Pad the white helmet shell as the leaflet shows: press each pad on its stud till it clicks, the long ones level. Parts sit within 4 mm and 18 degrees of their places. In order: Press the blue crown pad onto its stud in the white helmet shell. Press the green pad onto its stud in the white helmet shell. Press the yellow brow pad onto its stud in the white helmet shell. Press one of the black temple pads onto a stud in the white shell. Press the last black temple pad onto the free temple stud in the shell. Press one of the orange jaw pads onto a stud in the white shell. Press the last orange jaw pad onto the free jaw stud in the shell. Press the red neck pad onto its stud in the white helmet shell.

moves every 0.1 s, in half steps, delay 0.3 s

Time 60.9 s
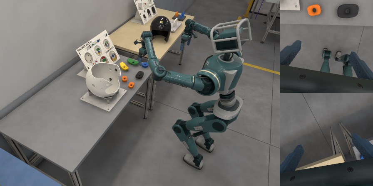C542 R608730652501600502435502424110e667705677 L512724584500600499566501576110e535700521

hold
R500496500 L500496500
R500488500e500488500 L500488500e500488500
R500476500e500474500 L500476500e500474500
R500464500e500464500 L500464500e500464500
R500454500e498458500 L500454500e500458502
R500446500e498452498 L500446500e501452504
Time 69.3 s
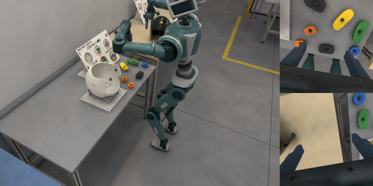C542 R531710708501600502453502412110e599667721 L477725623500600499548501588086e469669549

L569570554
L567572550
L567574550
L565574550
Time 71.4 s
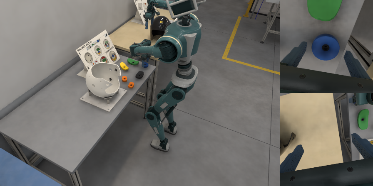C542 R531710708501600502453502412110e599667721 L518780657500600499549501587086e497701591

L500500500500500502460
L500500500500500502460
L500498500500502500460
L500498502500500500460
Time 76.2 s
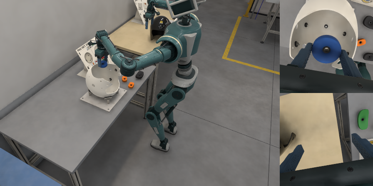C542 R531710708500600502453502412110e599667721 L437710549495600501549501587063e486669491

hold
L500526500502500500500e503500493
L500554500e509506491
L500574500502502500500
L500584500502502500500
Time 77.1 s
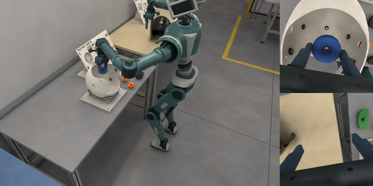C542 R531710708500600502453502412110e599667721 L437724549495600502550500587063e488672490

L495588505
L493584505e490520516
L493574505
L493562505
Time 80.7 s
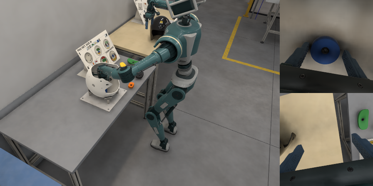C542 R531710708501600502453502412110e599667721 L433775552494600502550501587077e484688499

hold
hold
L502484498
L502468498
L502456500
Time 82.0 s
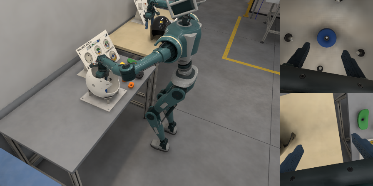C542 R531710708501600502453502412110e599667721 L435751550494600503549501587072e486680493

L505396495
L507392495
L510396496500502500507e498470498
L514414514500510500500
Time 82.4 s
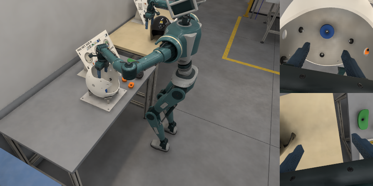C542 R531710708501600502453502412110e599667721 L436729549494600503549501587072e488674490

L519436533498520498500
L524460549496530499500
L528478558498536500500
L530488560498536500500
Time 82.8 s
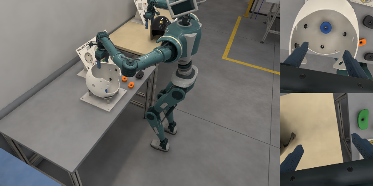C542 R531710708500600502453502412110e599666721 L439709550494600503553501585079e488669490

L530492560498538500500
L528496562498538500500
Re502500500 L528498562498538500500e476492540
L528498562498536500500
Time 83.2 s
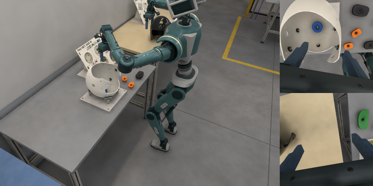C542 R531710708501600502453502412110e599667721 L444704563494600502573503569079e483667496

L528498562498536500500
L528500562498538500500
L528500562498538500500
L528502560498538500500
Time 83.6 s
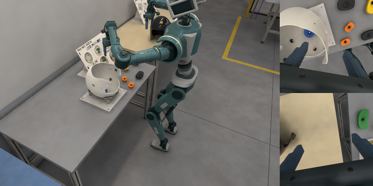C542 R531710708501600502453502412110e599666721 L450703577495600502589504546079e478666505

L528504558498536500500
L530508558498536500500
L530510558498538500500e487498549
L530510560500538498500e488498554
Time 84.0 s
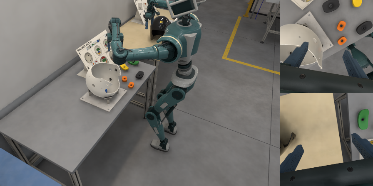C542 R531710708501600502453502412110e599666721 L456703591495600502598505520079e473666516

L528510560500536498500e491498556
L530514560498538500500
L530514558498538500500
L528512560500536500500
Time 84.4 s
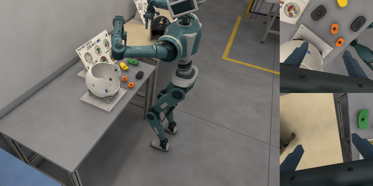C542 R531710708500600502453502412110e599666721 L462705604496600502600504492079e470666527

L528516560500536500500
L530518560500538500500
L530518560498538500500
L530518558498536500500
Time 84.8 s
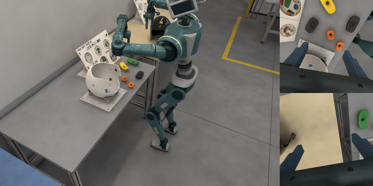C542 R531710708501600502453502412110e599667721 L469708617496600502594504466079e469667539

L530520558500538500500
L525522557500538500500
L525524557500538500500
L525526555500536500500e514502552
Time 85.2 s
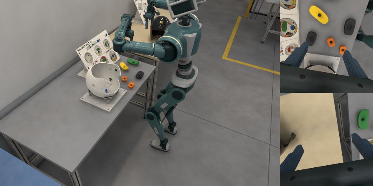C542 R531710708501600502453502412110e599667721 L476712630497600501581503441079e470668552

L525528553500536500500
L525530553500538500500
L524536549498538500500
L524540547500536500500
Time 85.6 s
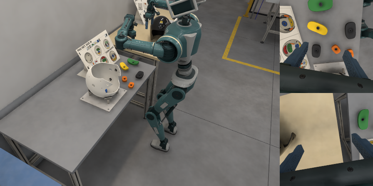C542 R531710708501600502453502412110e599667721 L482718643497600501561503421079e473670564

L524546547500536500500
L521550543500538500500
L518552540500538500500
L517558532500538500500
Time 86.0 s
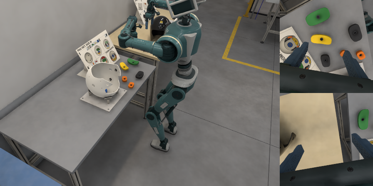C542 R531710708501600502453502412110e599666721 L488726653498600501538502407079e477673575

L515560528500536500500
L512560524500536500500
L509560521500536500500
L509564517500538500500
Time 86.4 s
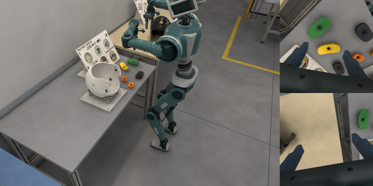C542 R531710708501600502453502412110e599666721 L493737661499600501510501401079e482678583

L506566515500538500500
L504564514500538500500
L504564512500536500500e521522515
L503566508502536500500
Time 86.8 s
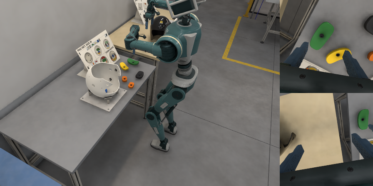C542 R531710708501600502453502412110e599666721 L496751665499600500483500401079e487685588

L503564506502534500500
L502560502500524500500
L502550500500510500500
L502530500500502500500
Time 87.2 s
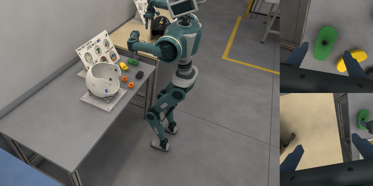C542 R531710708501600502453502412110e599667721 L497765667500600501457501410079e492690591

hold
hold
hold
L496514499500502500500
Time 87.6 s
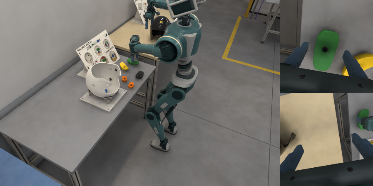C542 R531710708501600502453502412110e599667721 L498773666500600500450500413079e495696593

L494528499
L496536499
L498534500
L500522500
L500508500
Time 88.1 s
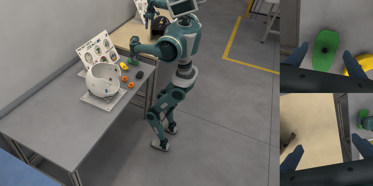C542 R531710708500600502453502412110e599667721 L497775666500600500450500414079e497697593

hold
L498500500502500500460
L500500500502500500460
L500500500500500500460
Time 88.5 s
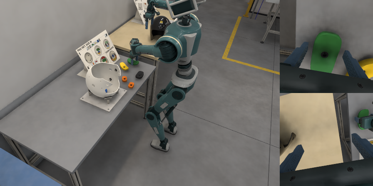C542 R531710708501600502453502412110e599667721 L497781666500600500449500414079e499700594

L500500500500500500460
L500500500500500500460
L500500500500500500490
L500500500500500500490
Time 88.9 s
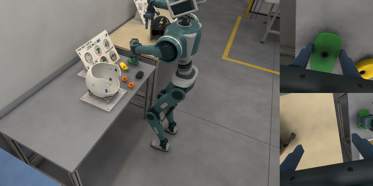C542 R531710708501600502453502412110e599667721 L497781666500600501449501414058e499700593

L500500500500500500490
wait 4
L500464500500496500500
L498426498502492500500
L493402495504484499500e449448474
L493396491506476497500e449442470
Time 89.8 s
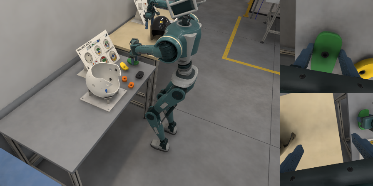C542 R531710708501600502453502412110e599667721 L497781666500600501449501414057e499700593

L492394487506472497500e454448467
L491396481505470495500e458454462
L488398474505470495500
L484400466506470497500
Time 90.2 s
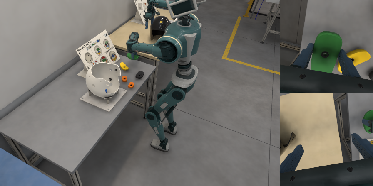C542 R531710708500600502453502412110e599667721 L495763666500600504459504409057e489690588

L479402457506472497500
L473408448506472497500
L468418440506472497500
L467428432505472495500
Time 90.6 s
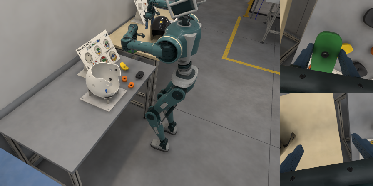C542 R531710708501600502453502412110e599667721 L492741661501600509480509402057e480681579

L461438423505472495500e472472411
L459446417506472497500e477476404
L456452416506470497500e483480406
L456456414505470495500
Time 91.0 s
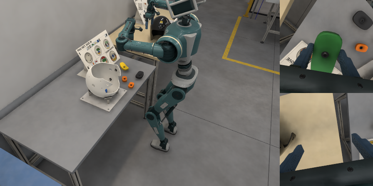C542 R531710708500600502453502412110e599667721 L486722649501599514501514401057e473674564

L454462414505472495500
L450466413506472497500
L447472411506472497500
L447474411506472497500
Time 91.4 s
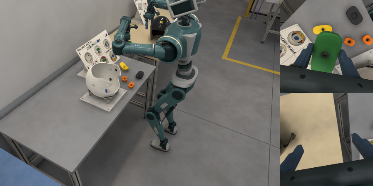C542 R531710708501600502453502412110e599667721 L476712631499598519523519404057e469670544

L451480409506472497500e522494407
L455486406506470497500e528496406
L455490406506470497500e533498414
L451492407506472497500e536502419
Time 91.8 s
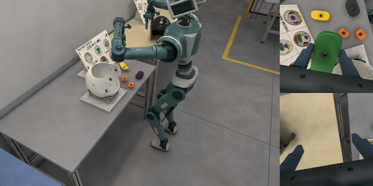C542 R531710708500600502453502412110e599667721 L465705613497597523542522412057e471669524

L449496407506472497500e539502425
L449502407506472497500e542502431
L450504405506472497500
L452502404506472497500
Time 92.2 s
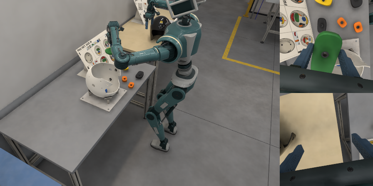C542 R531710708500600502453502412110e599667721 L454702592494596527560525424057e478669505

L452506404506472497500
L456510412506474499500
L465518431504478499500
L476524451502484500500
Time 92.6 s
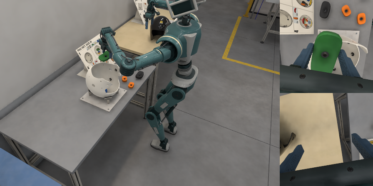C542 R531710708500600502453502412110e599667721 L443702572490595530575527440057e487669491

L486518476
hold
hold
hold
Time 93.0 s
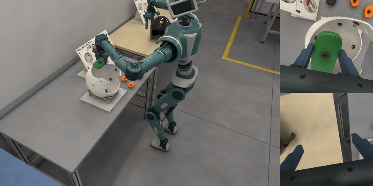C542 R531710708500600502453502412110e599667721 L435706557486594531584528453057e494670483

hold
L499530508502500502500
L498564514503498506500
L499586518503496508500
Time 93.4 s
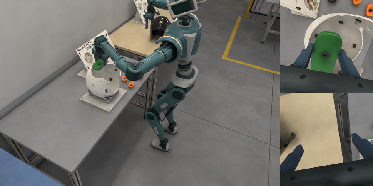C542 R531710708501600502453502412110e599667721 L434707556486594531584528454057e494670483

L497590521504496512500
L494592525503494518500
L488588528502492524500
L482578527501490530500
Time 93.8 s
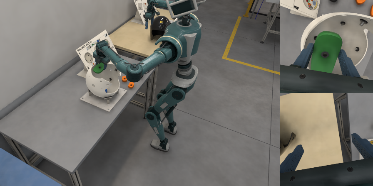C542 R531710708501600502453502412110e599667721 L434718558483593532584531456057e495672482

L478566526501488534500e491514509
L475556524504490536500
L473548522506492538500
L473546519510494537500
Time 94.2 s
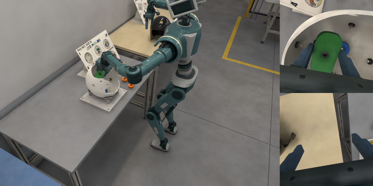C542 R531710708501600502453502412110e599667721 L431736564466589532580545461057e495676483

L471540511514498538500
L470536501512500537500
L470532493510500535500
L474526490507500531500
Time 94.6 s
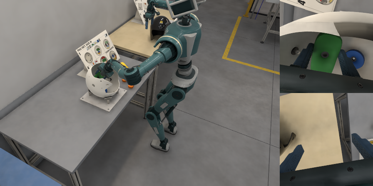C542 R531710708500600502453502412110e599667721 L425746568443575533568566468057e493681485

L482522489506500525500
L491510491502500514500
L497502496
hold
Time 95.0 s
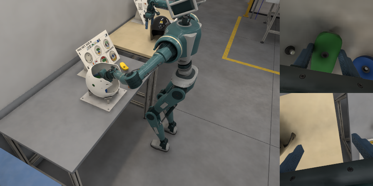C542 R531710708501600502453502412110e599667721 L420753567427556538549583473057e495688486

hold
L498502500
L496506503500500502500
L495508505
L495506505
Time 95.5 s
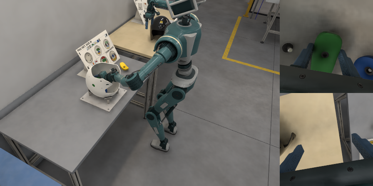C542 R531710708501600502453502412110e599667721 L419754566423551539544586474057e496691486

L492504503
L492504503
L493506505
L493506505
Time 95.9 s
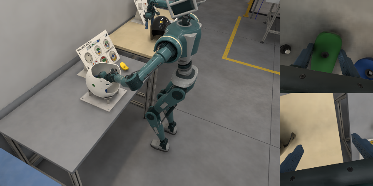C542 R531710708501600502453502412110e599667721 L418756567423551539543586474057e495692487

L493504505
L493504505
L495504505
hold
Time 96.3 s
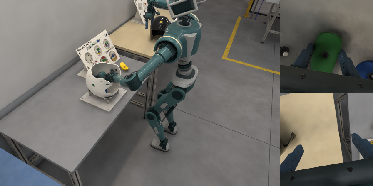C542 R531710708500600502453502412110e599667721 L417757568423551539543586474057e495693488

hold
L496504503500500498509
hold
hold
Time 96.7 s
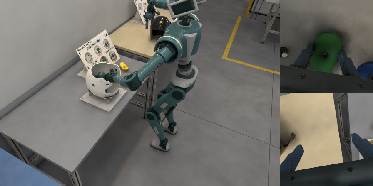C542 R531710708500600502453502412110e599667721 L416757568423550539543586474057e494694489

L497502505500502500515
L497502505500502500508
L500500500500500500500
hold
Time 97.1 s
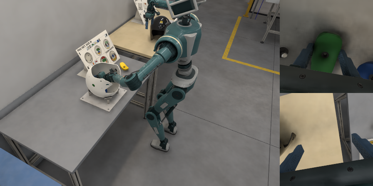C542 R531710708500600502453502412110e599667721 L416757568423551538544586474058e494694489

hold
hold
hold
hold
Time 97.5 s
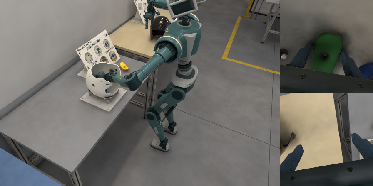C542 R531710708501600502453502412110e599667721 L415757569423551539543586474066e494694489

L512492496500500498500
L523484494499500496500
L530474497498500488500
L531470503497500480500
L531464505494498473500
L531464503491498467500
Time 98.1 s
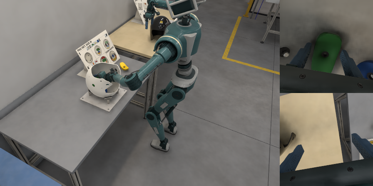C542 R531710708501600502453502412110e599667721 L418756568424552539545585474066e495692487

L530460495488500463500
L528458487486502464500
L528454483490504463500
L527452479492506463500
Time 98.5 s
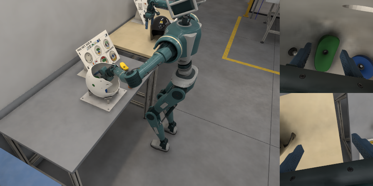C542 R531710708501600502453502412110e599667721 L424749569434566535560575471066e494684485

L525446476496510462500
L522436474498512464500
L518422473499510468500
L512408474500508474500
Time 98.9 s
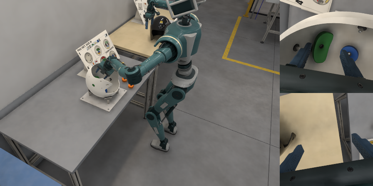C542 R531710708501600502453502412110e599667721 L430740565455584531576554464066e495677483

L506400475499506480500
L503398479496504485508
L506404497496498488500
L511414518497492492500e473482522
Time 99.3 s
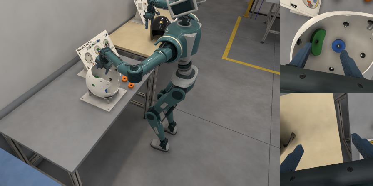C542 R531710708501600502453502412110e599667721 L434725560478592532583535457066e496673482

Re500496498 L520440551495486493500e461482537
L527464583493480493500
L532484600491476493500
L533494606493476493500
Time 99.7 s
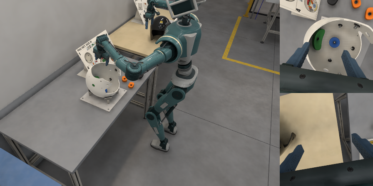C542 R531710708501600502453502412110e599666721 L436705559486594530586527457074e493669484

L533502604493478495500
L533508604493478495500e451492589
L534514602493476493500e458488592
L536518600495476493500
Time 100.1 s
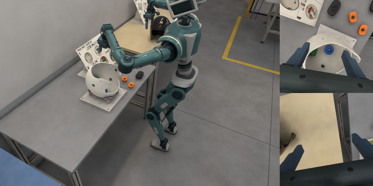C542 R531710708501600502453502412110e599666721 L442700578486596523593520470074e482667498

L536524598495476493500
L536532598493476493500
L534538598493478495500
L532540596495478495500
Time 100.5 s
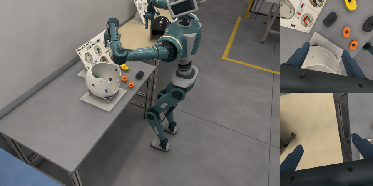C542 R531710708501600502453502412110e599666721 L449703599488598515598515485074e473665517

L531546594495476493500e500508601
L528552589493476493500
L527564581493478495500
L528578573495478495500
